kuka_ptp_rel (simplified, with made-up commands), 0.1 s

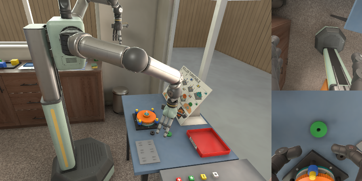R joints 90 55 -119 77 -62 6 -102, 542 -453 60, -1 0 -100, -81 -59 1, 49, tips 0 -34 130, 23 100 132, 0 32 132, -23 100 132. L joints 152 47 -129 123 -79 38 -115, 420 269 416, 0 0 -100, 0 -100 0, 126, tips 0 76 145, 23 -74 147, 0 -74 147, -23 -74 147. Torso joints 802. Base. Camera 91 -1064 696, 31 82 -48, 94 -34 4

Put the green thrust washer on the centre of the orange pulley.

R: PTP_REL {A1 -0.74, A2 -0.31, A3 -0.33, A4 -1.48, A5 0.73, A6 0.79, A7 -1.77}
R: GRIP(49.6)
R: SET_index({index_x 0.0, index_y -1.3, index_z 0.6})
R: SET_ring({ring_x 0.0, ring_y 2.2, ring_z -2.0})
